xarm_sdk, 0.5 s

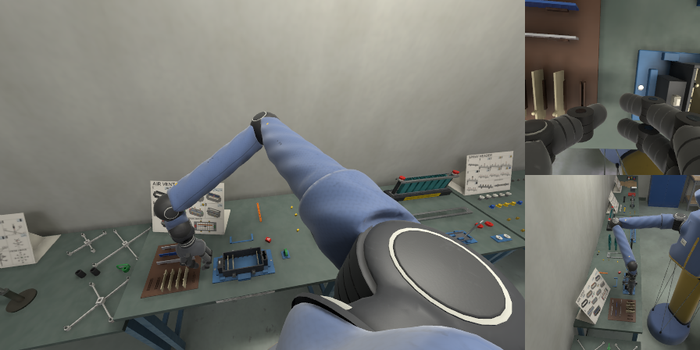R 601 -105 93, -3 -4 -100, -52 -85 5, 12, tips 0 -18 176, 15 17 178, -15 16 178. Base. Camera 125 -63 875, 61 -52 -60, -65 -76 0
arm.set_servo_cartesian([600.8, -104.8, 92.9, 177.2, 0.0, -31.4])
arm.set_gripper_position(65)
arm.move_thumb(0.0, -17.5, 176.4)
arm.move_index(15.2, 16.6, 177.8)
arm.move_middle(-15.2, 16.5, 177.8)
base.move(0.0, 0.0, 0.0)

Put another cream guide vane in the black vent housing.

arm.set_servo_cartesian([633.2, -37.4, 69.4, 179.9, -0.2, -31.6])
arm.set_gripper_position(68)
arm.move_thumb(0.0, -18.4, 176.4)
arm.move_index(15.2, 16.8, 177.8)
arm.move_middle(-15.2, 16.6, 177.8)
base.move(-0.1, -0.1, 0.0)
